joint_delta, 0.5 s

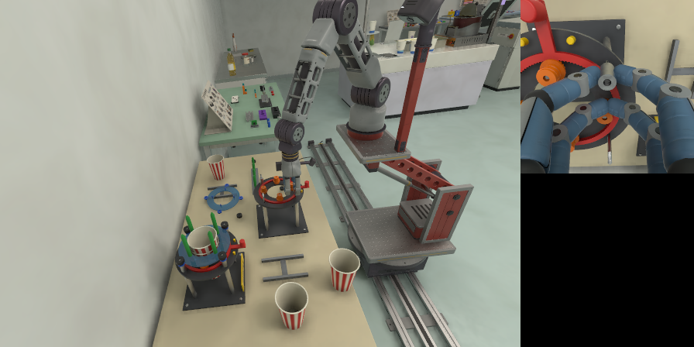R joints -38 37 112 0 30 -51, 637 321 200, 1 0 -100, 0 100 0, 9, tips 18 -12 146, 18 13 146, -18 6 143, -18 -5 143. Torso joints 501. Base. Camera 739 1102 830, 1 -83 -56, -99 6 -11

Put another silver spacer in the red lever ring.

R500514500500486500491t500512494i500479490m500488494r500512493
